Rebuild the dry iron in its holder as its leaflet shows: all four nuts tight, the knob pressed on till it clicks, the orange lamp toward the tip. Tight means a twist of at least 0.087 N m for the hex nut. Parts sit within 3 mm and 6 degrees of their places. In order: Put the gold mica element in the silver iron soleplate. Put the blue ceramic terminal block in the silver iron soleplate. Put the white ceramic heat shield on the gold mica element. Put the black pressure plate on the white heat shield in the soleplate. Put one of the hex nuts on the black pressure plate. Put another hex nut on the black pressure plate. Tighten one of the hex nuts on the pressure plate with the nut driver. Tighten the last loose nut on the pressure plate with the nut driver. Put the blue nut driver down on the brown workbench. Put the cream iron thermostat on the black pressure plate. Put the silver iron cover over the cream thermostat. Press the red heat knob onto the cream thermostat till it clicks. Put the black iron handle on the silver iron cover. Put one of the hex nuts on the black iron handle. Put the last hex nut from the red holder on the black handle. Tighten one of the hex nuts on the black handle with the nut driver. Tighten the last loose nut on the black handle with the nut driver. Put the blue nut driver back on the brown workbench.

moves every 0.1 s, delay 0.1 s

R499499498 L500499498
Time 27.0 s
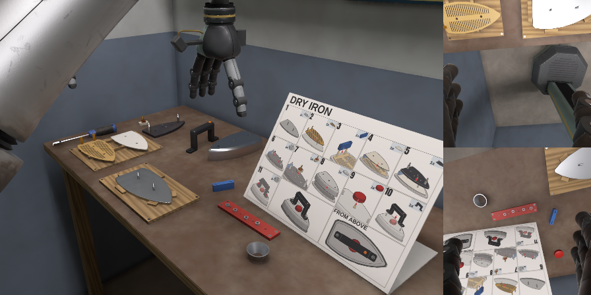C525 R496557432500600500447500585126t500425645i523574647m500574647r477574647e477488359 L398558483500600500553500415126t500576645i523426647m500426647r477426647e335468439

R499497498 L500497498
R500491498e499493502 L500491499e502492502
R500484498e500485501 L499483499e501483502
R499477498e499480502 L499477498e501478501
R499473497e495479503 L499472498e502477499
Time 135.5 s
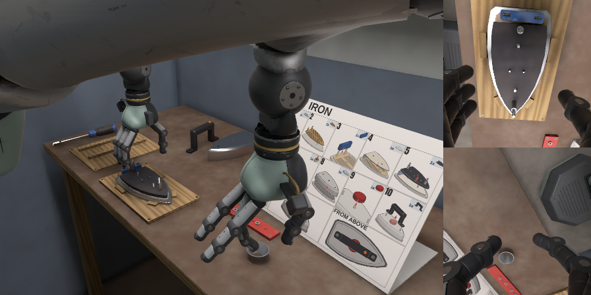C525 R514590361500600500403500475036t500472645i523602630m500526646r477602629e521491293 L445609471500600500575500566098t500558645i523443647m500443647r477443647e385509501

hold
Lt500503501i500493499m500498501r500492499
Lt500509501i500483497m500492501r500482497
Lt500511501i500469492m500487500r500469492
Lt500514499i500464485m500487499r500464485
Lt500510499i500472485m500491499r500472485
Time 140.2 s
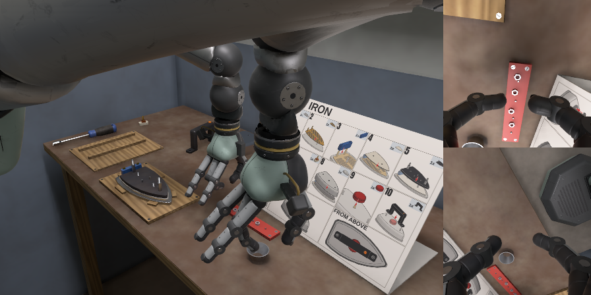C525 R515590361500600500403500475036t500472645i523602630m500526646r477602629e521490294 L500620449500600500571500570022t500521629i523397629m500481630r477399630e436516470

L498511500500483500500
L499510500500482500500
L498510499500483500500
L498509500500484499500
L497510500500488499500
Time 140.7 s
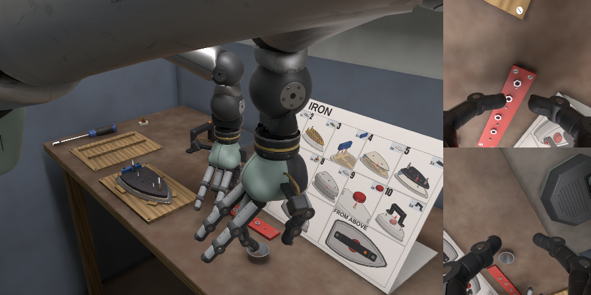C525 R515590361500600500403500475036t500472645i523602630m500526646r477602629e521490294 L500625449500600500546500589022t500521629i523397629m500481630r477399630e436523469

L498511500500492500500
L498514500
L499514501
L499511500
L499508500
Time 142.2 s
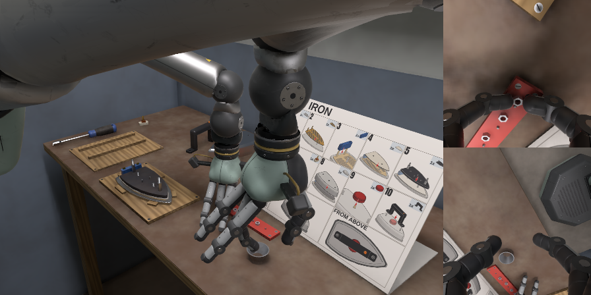C525 R515590361500600500403500475036t500472645i523602630m500526646r477602629e521490294 L500635449500600500535500594008t500515629i523397629m500489630r477399630e436529467

Lt500496500m500502500
Lt500500499i500501501m500502499r500499499
Lt500499498i500506505m500505497r500502502
Lr500505504
Lt500497498i500506505m500506497r500507505
Lt500497499i500506505m500504498r500506505
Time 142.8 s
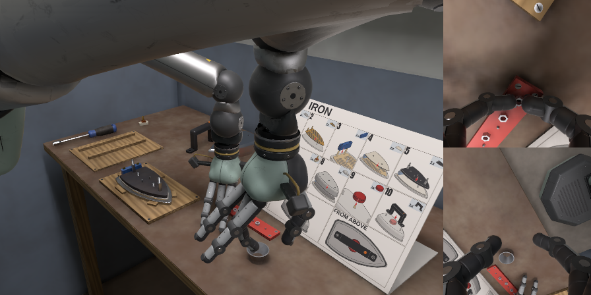C525 R515590361500600500403500475036t500472645i523602630m500526646r477602629e521490294 L500635449500600500535500594005t500514628i523402633m500492630r477402634e436529467

Li500506505r500507505
Li500507505r500507504
Li500506504r500503502
L498496500r500504502
L498492500i500504502r500505503
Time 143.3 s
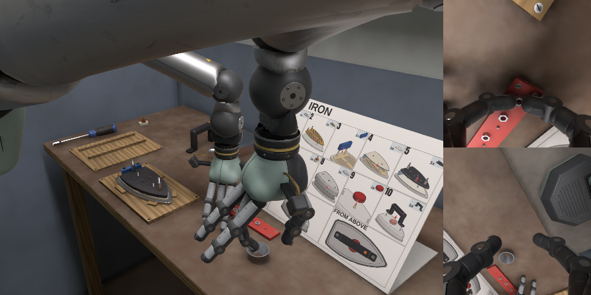C525 R515590361500600500403500475036t500472645i523602630m500526646r477602629e521490294 L500635449500600500535500594004t500514628i523410639m500492630r477410639e436529467

L499490500
L499490500i500503502m500505498r500504502
L499493500i500504502
hold
hold
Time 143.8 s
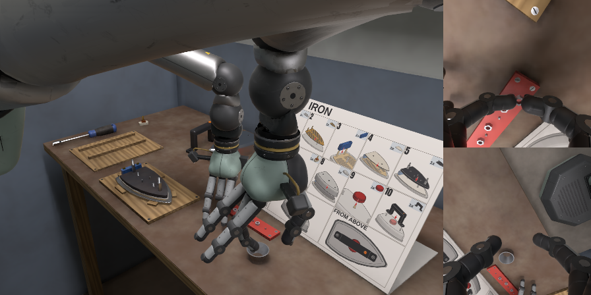C525 R514590361500600500403500475036t500472645i523602630m500526646r477602629e521490294 L500631449500600500535500594004t500514629i523416642m500492630r477417642e436527468

L499488499
L498475500e501483504
L497461502e498473508
L492455504e495465511
L477464511500504500500e483469521
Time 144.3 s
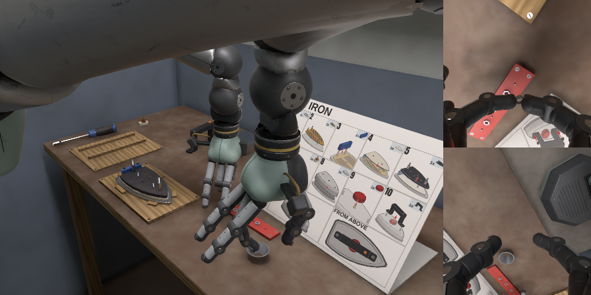C525 R515590361500600500403500475036t500472645i523602630m500526646r477602629e521491294 L499619449501600500535500594004t500514629i523417643m500492630r477417643e435520471

L461479519500509500500r500501501e470479531
L452492522500512500500
L449497522500512500500
L449499521499511501500
L449501521499511501500
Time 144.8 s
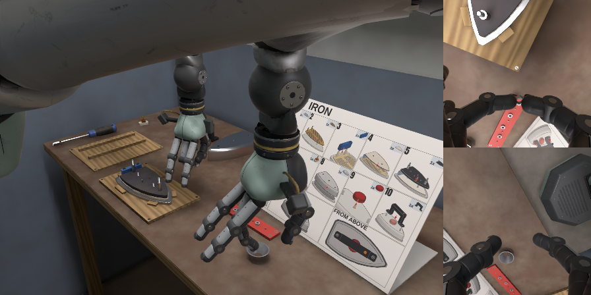C525 R514590362500600500403500475036t500472645i523602630m500526646r477602629e521491293 L477611460501600501551499586004t500514629i523417643m500492630r477418643e418509487

L449500522500511500500
L449499524500511500500e453492520
L449499524500512501500
L450501522500511501500
L454510520500510500500e454511510
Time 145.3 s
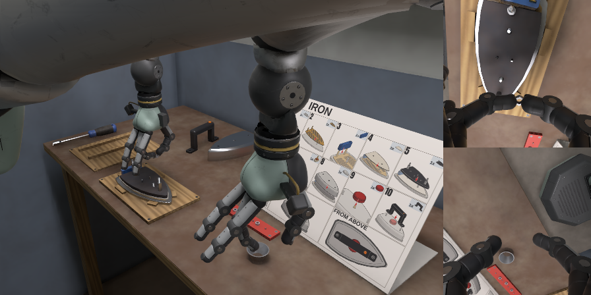C525 R514590361500600500403500475036t500472645i523602630m500526646r477602629e521490294 L450611473500600500568500573004t500514629i523417643m500492630r477418643e393506499

L464518516500509500500e464513507
L478522510
L492519504
L499511500
hold
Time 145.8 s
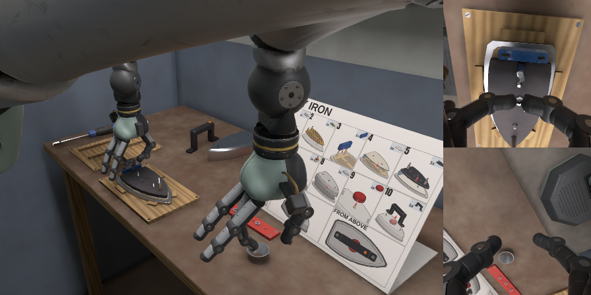C525 R514590362500600500403500475036t500472645i523602630m500526646r477602629e521490294 L437620479500600500575500566004t500514629i523417643m500492630r477418643e377511503

L499499499
hold
L499500500
L499503500502500501500
L499506501504500503500
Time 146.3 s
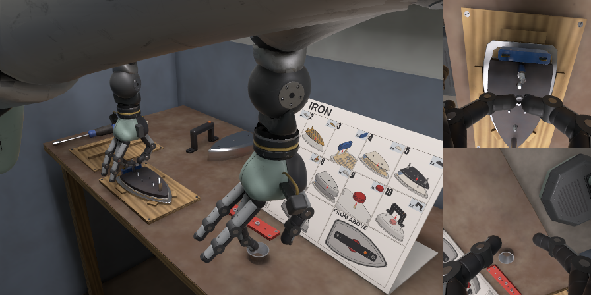C525 R514590361500600500403500475036t500472645i523602630m500526646r477602629e521490294 L437621479500600500575500566004t500514629i523417643m500492630r477418643e378512503

L499507500
L499507499501500501500
L498504499
hold
hold
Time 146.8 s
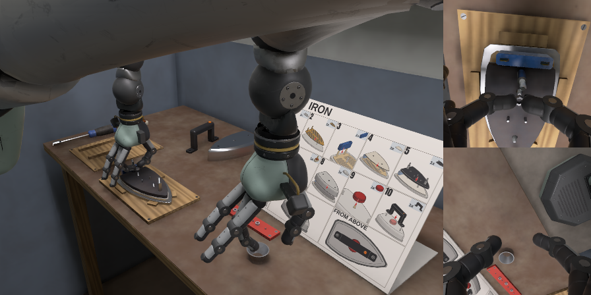C525 R514590361500600500403500475036t500472645i523602630m500526646r477602629e521490294 L437624479497600504575500566004t500514629i523417643m500492630r477418643e381513502

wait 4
L500499500
hold
hold
hold
L499502499
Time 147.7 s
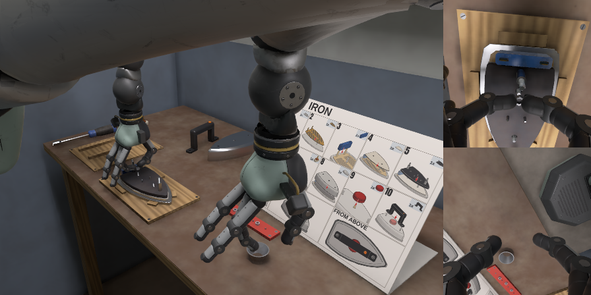C525 R514590361500600500403500475036t500472645i523602630m500526646r477602629e521490294 L437624479498600504575499566004t500514629i523417643m500492630r477418643e382513502

L499504500
L499504500
L499504500
L499504499
L499503499
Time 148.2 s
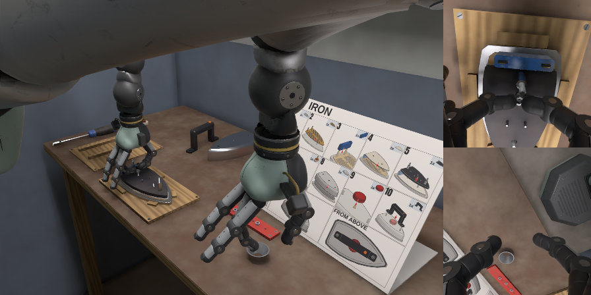C525 R514590361500600500403500475036t500472645i523602630m500526646r477602629e521490294 L437626480497600504575500566004t500514629i523417643m500492630r477418643e382515502

hold
L499500500
hold
hold
Lm500503498
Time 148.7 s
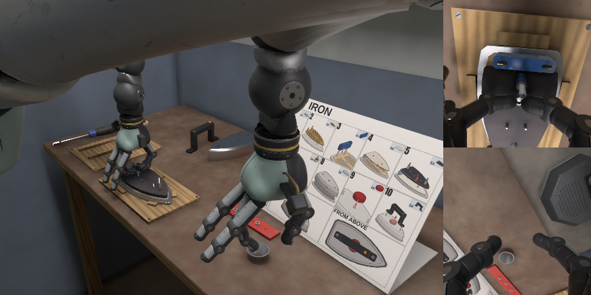C525 R514590361500600500403500475036t500472645i523602630m500526646r477602629e521490294 L437627480498600504575499566004t500514629i523417643m500492630r477418643e382515502

Lt500499500m500501500
Lt500501500m500499500
hold
Lt500502500m500498500
Lt500504500i500491495m500494500r500491494
Lt500507500i500487492m500491500r500487492
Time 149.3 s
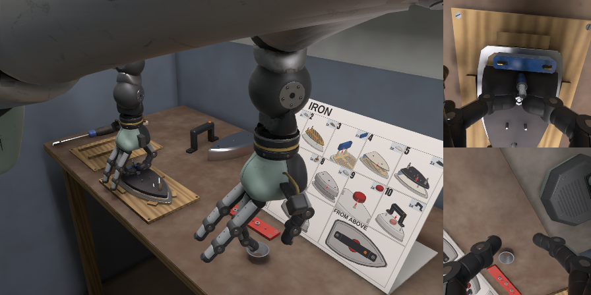C525 R514590361500600500403500475036t500472645i523602630m500526646r477602629e521490294 L437627480498600504575499566006t500515629i523417643m500491630r477418643e382515502

Lt500505500i500487491r500484489
Lt500502500i500488491r500488491
Lr500492494
L499499499i500494495
L499493499r500497498
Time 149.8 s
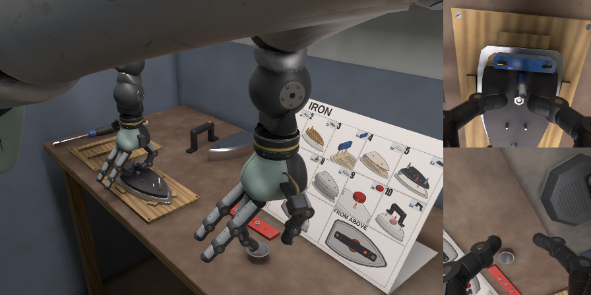C525 R514590361500600500403500475036t500472645i523602630m500526646r477602629e521490294 L437627480498600504575499566020t500520629i523400632m500482630r477400632e382515502

L499485500
L498475501499500499500
L497468501498500498500r500499499
L498470500498500498500
L499477500498500499500
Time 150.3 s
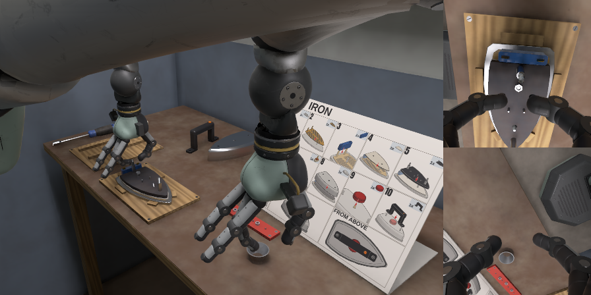C525 R514590361500600500403500475036t500472645i523602630m500526646r477602629e521490294 L437617480499600502575499566020t500519629i523398629m500482630r477399631e377510503

L500487500
L500495500
hold
hold
L507499495t500501500m500499500e514497498
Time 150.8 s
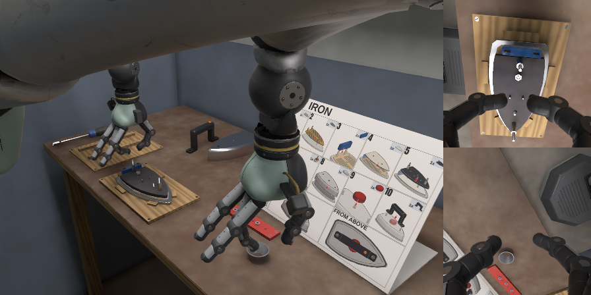C525 R514590361500600500403500475036t500472645i523602630m500526646r477602629e521490294 L437611480500600500575500566020t500519629i523398629m500482630r477399630e375508503

L518499490
L529499484
L537499480
L542499478
L543499476
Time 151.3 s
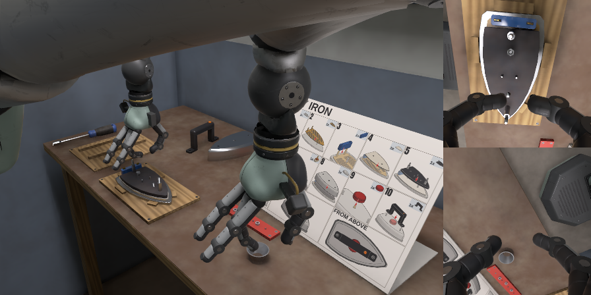C525 R514590361500600500403500475036t500472645i523602630m500526646r477602629e521490294 L449611473500600500575500566021t500520629i523398629m500481630r477399630e389507501

L544497475e547501482
L544495475e546498479
L545495475500499499500
L545497475
L543499477
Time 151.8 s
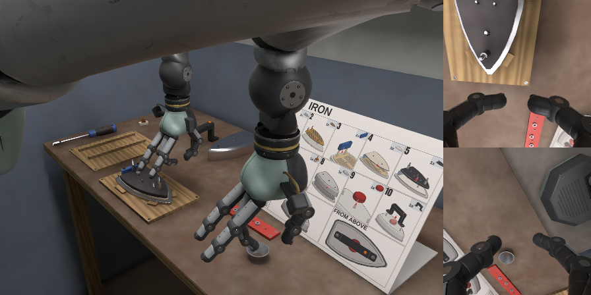C525 R515589361500600500403500475036t500472645i523602630m500526646r477602629e521490294 L473609460500600500575500566021t500520629i523398629m500481630r477399630e414507490

L542498477
L541499476e538500465
L540500476500499500500e537495462
L535509481e533502464
L526519487500500499500
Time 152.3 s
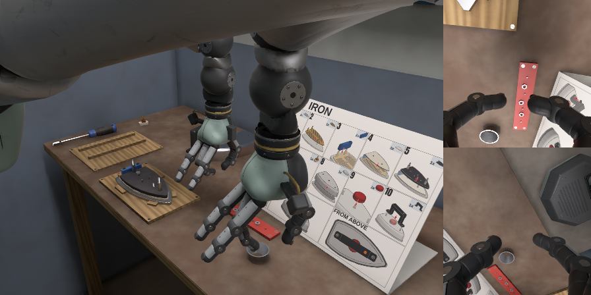C525 R515590361500600500403500475036t500472645i523602630m500526646r477602629e521490294 L497609446499600500574501567021t500520629i523398629m500481630r477399630e435508472

L513520494
L503518498
L499510501
hold
hold
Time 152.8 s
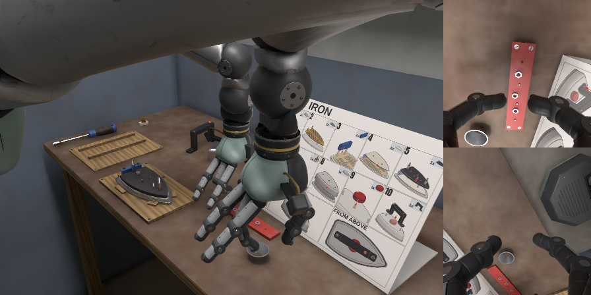C525 R514590361500600500403500475036t500472645i523602630m500526646r477602629e521490294 L505618443500600500574500567021t500520629i523398629m500481630r477399630e441514463

hold
L499511500500498500500
L498523501500496500500
L497526501500496500500
L498523501500497499500
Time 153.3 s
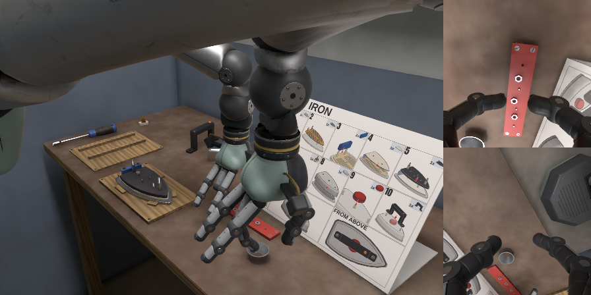C525 R514590361500600500403500475036t500472645i523602630m500526646r477602629e521490294 L505624443500600500572500569021t500520629i523398629m500481630r477399630e441518462

L498520500500498499500
L498516500
L499512500
L499507501
L499503500
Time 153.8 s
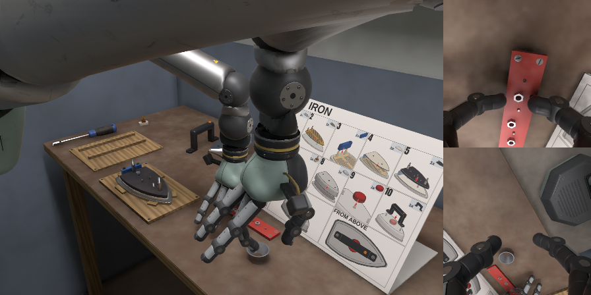C525 R514590361500600500403500475036t500472645i523602630m500526646r477602629e521490294 L505634443500600500570500572021t500520629i523398629m500481630r477399630e442525459

hold
hold
Lt500499501m500501501r500499499
Lt500495501m500504501
hold
Lm500505500
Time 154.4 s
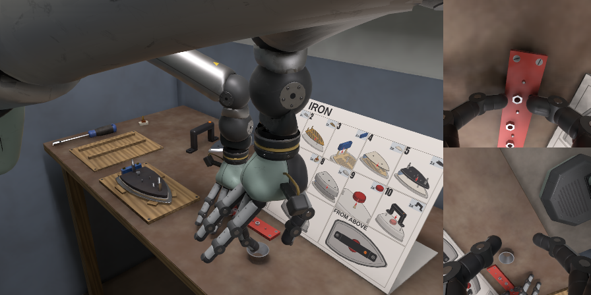C525 R514590361500600500403500475036t500472645i523602630m500526646r477602629e521490294 L505635443500600500570500572017t500518629i523398629m500483630r477399631e442525459

Lt500497500m500505500
Lt500497500m500505500
Lt500497500m500505500
Lt500497500m500505500
Lt500501500m500500501
Lt500499499i500502502m500502498r500499499
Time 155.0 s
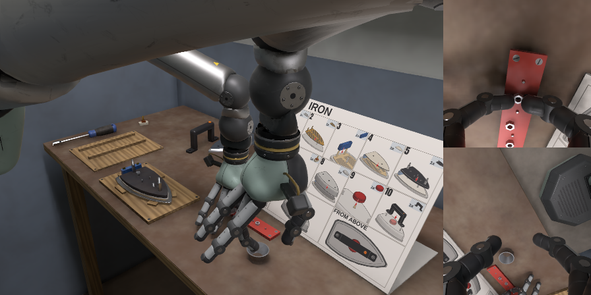C525 R514590361500600500403500475036t500472645i523602630m500526646r477602629e521490294 L505635443501600500570500572006t500514629i523398629m500490631r477399631e442525459

Lt500498498i500506505m500504497r500503502
Lr500505504
Li500506505r500506504
Li500506505m500504499r500503502
Li500507505r500501501
Li500507505
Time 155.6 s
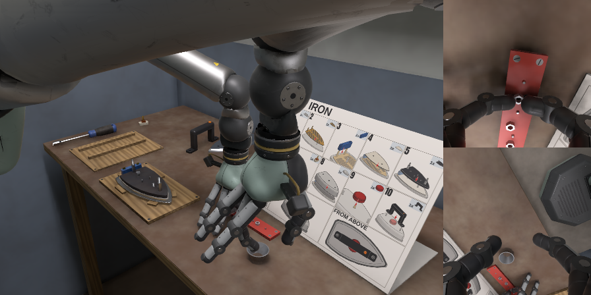C525 R515590361500600500403500475036t500472645i523602630m500526646r477602629e521490294 L505635443500600500570500572005t500513628i523405635m500491629r477409638e442525459

hold
L498500501i500505503
L498496501
L498492502
L499490501t500497499i500504502m500504498r500501500
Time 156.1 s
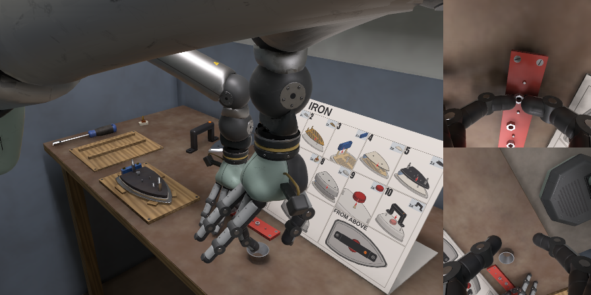C525 R515590361500600500403500475036t500472645i523602630m500526646r477602629e521490294 L505634443500600500570500572005t500514628i523412640m500491630r477408638e442525459

L499491499
L499494499i500503502
L499497500i500503501r500504502
Lr500506504
hold
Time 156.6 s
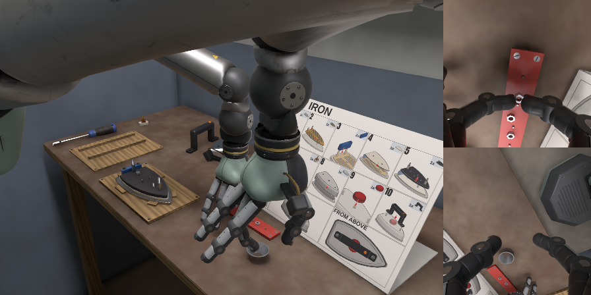C525 R514590361500600500403500475036t500472645i523602630m500526646r477602629e521490294 L505631443500600500570500572004t500513628i523417643m500491630r477410639e442523460

Lr500505503
Lr500502501
L498499500
hold
hold
L498488501
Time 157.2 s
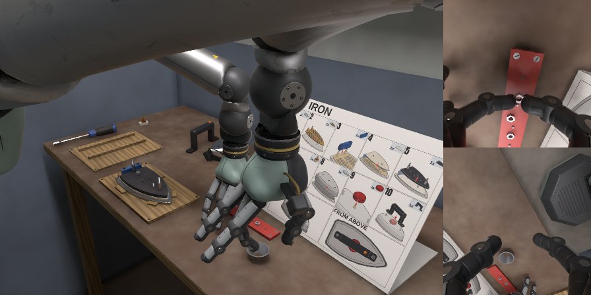C525 R515590361500600500403500475036t500472645i523602630m500526646r477602629e521490294 L505631443500600500570500572004t500513628i523418643m500491630r477416643e442523460

L497475501
L495461501
L491456502
L475465509500501500500e482474525
L458480514500502501500e473480533
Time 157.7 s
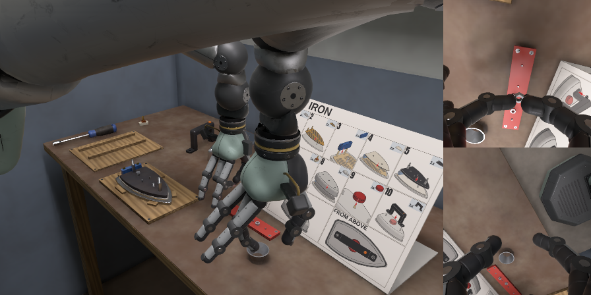C525 R515590361500600500403500475036t500472645i523602630m500526646r477602629e521490294 L502615444501600500570499571004t500513628i523418643m500491630r477416643e439514466

L451491518500502501500
L449497520500502500500
L447499520499502500500
L446500519499502501500
L447500518500502501500
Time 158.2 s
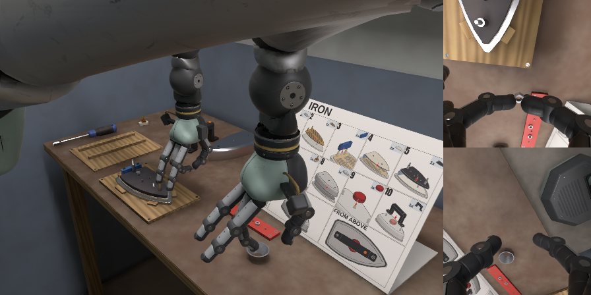C525 R514590361500600500403500475036t500472645i523602630m500526646r477602629e521490294 L475611455501600500573499569004t500513628i523418643m500491630r477416643e419507486

L450501518500502501500e461495521
L455508516500502500500
L462516514500502500500
L477520508
L491518503
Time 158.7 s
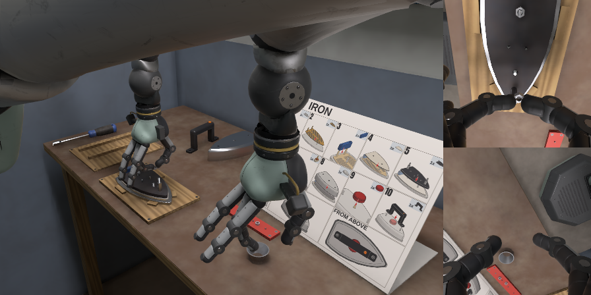C525 R514590361500600500403500475036t500472645i523602630m500526646r477602629e521490294 L452616464500600500575500566004t500513628i523418643m500491630r477416643e398507498

L498511500
hold
hold
hold
L498504499499500500500
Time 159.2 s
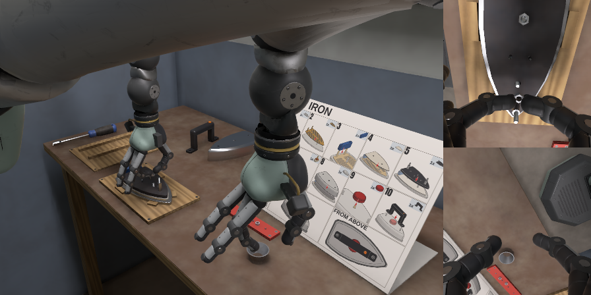C525 R514590361500600500403500475036t500472645i523602630m500526646r477602629e521490294 L451620464500600500575500566004t500513628i523418643m500491630r477416643e397510498

L498508499497500499500
R499499500 L498508500
L499505500
hold
hold
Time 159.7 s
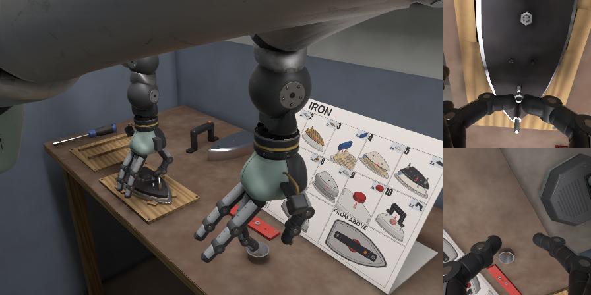C525 R514590361500600500403500475036t500472645i523602630m500526646r477602629e521490294 L451624464501600497575501566004t500513628i523418643m500491630r477416643e396513498

L499499499
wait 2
L499502500
L499505500
L498505500
L498504500
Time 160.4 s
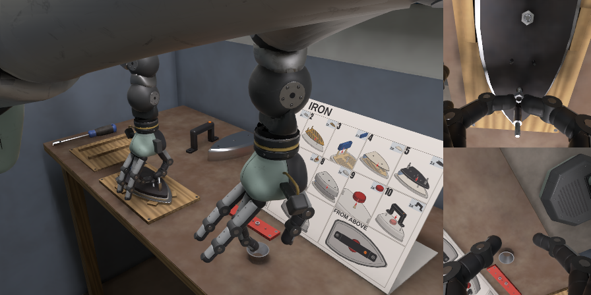C525 R514590361500600500403500475036t500472645i523602630m500526646r477602629e521490294 L450625464501600497575501566004t500513628i523418643m500491630r477416643e397513498

L499504500
L499504500
hold
hold
L499502500
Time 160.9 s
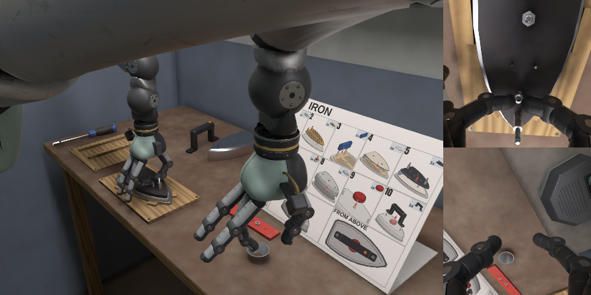C525 R514590361500600500403500475036t500472645i523602630m500526646r477602629e521490294 L450627464501600497575501566005t500513628i523418643m500491630r477416643e397515498

hold
Lt500498500r500501500
Lt500499500m500502500
L498500499t500500499m500499500r500499500
Lt500501499r500499500
Lt500501500m500498500
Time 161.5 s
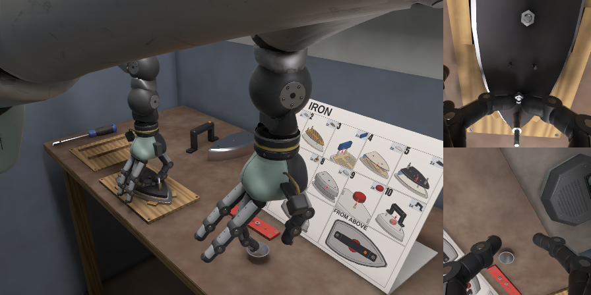C525 R514590361500600500403500475036t500472645i523602630m500526646r477602629e521490294 L450627464501600497575501566005t500514628i523418643m500491630r477416642e397515498

Lt500502500m500497500
Lt500504500m500496500
Lt500507501i500493496m500493500r500494496
Lt500505501i500486492r500489493
Lt500502501i500485491m500495501r500488492
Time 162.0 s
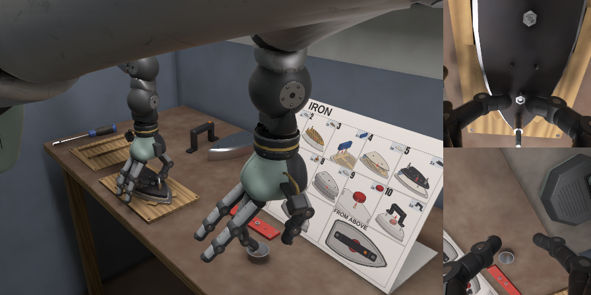C525 R514590361500600500403500475036t500472645i523602630m500526646r477602629e521490294 L450627464501600497575501566015t500519628i523415641m500486630r477413641e397515498

Li500487491r500489492
Li500492494r500492493
L499498500i500495496r500494495
L499493500
L499486500i500499499r500498498
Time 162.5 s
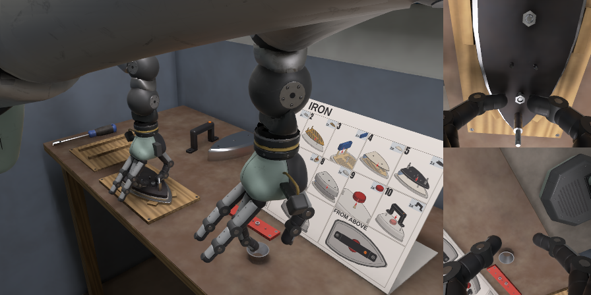C525 R514590361500600500403500475036t500472645i523602630m500526646r477602629e521490294 L450627464501600497575501566020t500520629i523398630m500482631r477399630e397515498

L499476500501500500500r500499499
L499468500502500501500e500479500
L499469500i500498498e499479500
L499476500501500501500e500485499
L499486500
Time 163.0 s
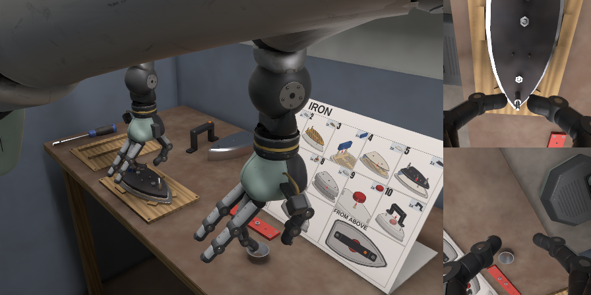C525 R514590361500600500403500475036t500472645i523602630m500526646r477602629e521491293 L450613464500600499575500566020t500520629i523399631m500482631r477397629e395507499

hold
hold
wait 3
Lt500502502m500498502
Lt500513511m500486511
Lt500532517m500466517
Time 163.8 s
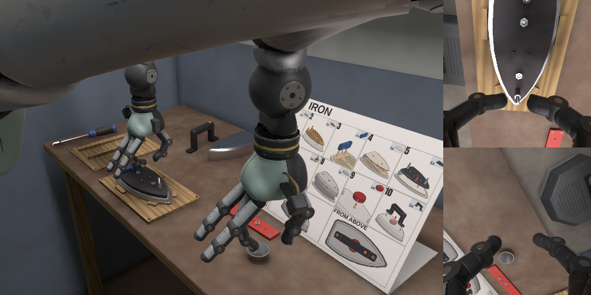C525 R514590361500600500403500475036t500472645i523602630m500526646r477602629e521491293 L450611464500600500575500566020t500520629i523399631m500482631r477397629e395505498

Lt500546515m500457514
Lt500544506m500462506
Lt500528500m500474499
Lt500515497
hold
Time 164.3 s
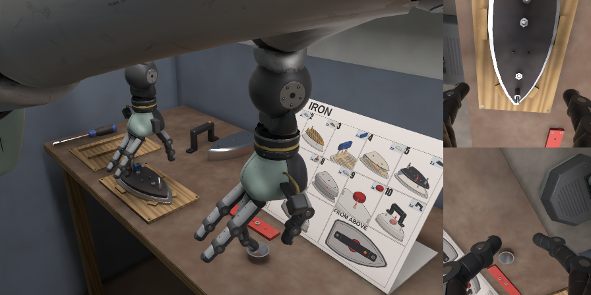C525 R514590361500600500403500475036t500472645i523602630m500526646r477602629e521491293 L450611464500600500575500566119t500569647i523399631m500432648r477397629e395505498

hold
L496494505500498500500t500498499i500498498m500503499
L493490512500494500500t500494500m500507500
L487493524500487500500t500491500m500510500
L480498536500481500500t500490500i500498498m500510500
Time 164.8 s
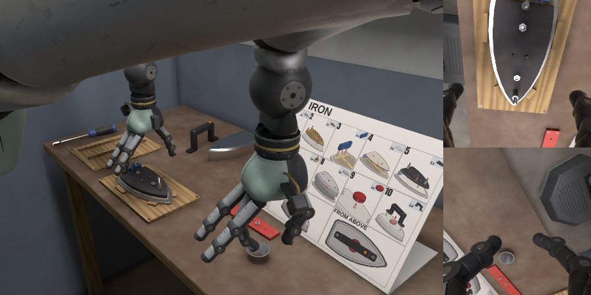C525 R515590361500600500403500475036t500472645i523602630m500526646r477602629e521491293 L449609467500600500573500569123t500571645i523399631m500431647r477397629e392503499

L478499542500479500500t500491500m500510500
L478499544500478500500t500492499m500510499e467500505
L477499544500477500500t500494500m500511500e469499503
L478498545501476500500t500494499m500511500
L478499545501477500500t500493499m500512500
